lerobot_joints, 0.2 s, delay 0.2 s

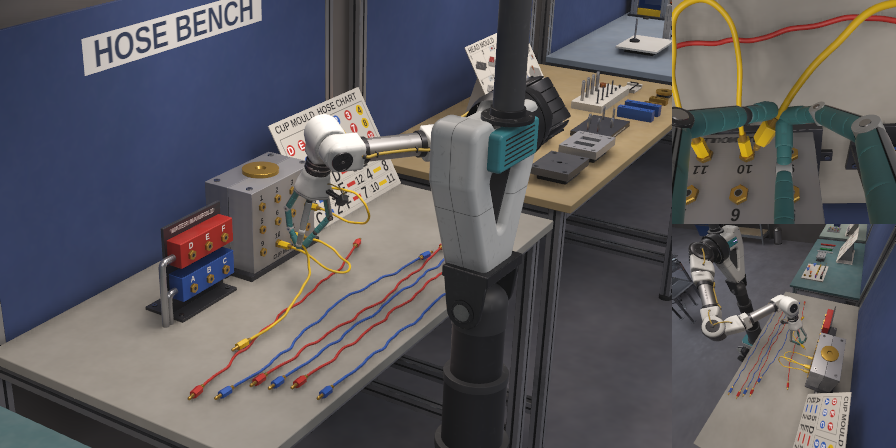R joints 52 48 -69 112 49 -85 0, 591 -218 106, 27 -2 -96, 49 86 12, 0, tips 0 -12 198, 1 1 199, -4 3 196. Torso joints 500. Base. Camera -831 1565 1159, 54 -74 -40, -80 -60 0
{"j1.pos": 52.0, "j2.pos": 47.7, "j3.pos": -68.8, "j4.pos": 112.5, "j5.pos": 49.4, "j6.pos": -84.9, "j7.pos": 0.4, "grip.pos": 0, "thumb_x.pos": 0.0, "thumb_y.pos": -12.4, "thumb_z.pos": 198.4, "index_x.pos": 1.4, "index_y.pos": 1.5, "index_z.pos": 198.8, "middle_x.pos": -4.5, "middle_y.pos": 2.7, "middle_z.pos": 196.1, "t1.pos": 500.4, "forward.pos": 0.0, "left.pos": 0.0, "turn_left.pos": 0.0}

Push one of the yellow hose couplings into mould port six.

{"j1.pos": 51.9, "j2.pos": 59.4, "j3.pos": -67.3, "j4.pos": 117.5, "j5.pos": 55.9, "j6.pos": -75.2, "j7.pos": -24.7, "grip.pos": 27, "thumb_x.pos": 0.0, "thumb_y.pos": 18.3, "thumb_z.pos": 184.6, "index_x.pos": -36.3, "index_y.pos": -20.6, "index_z.pos": 174.1, "middle_x.pos": 27.1, "middle_y.pos": -16.0, "middle_z.pos": 177.5, "t1.pos": 500.4, "forward.pos": 0.0, "left.pos": 0.0, "turn_left.pos": 0.0}
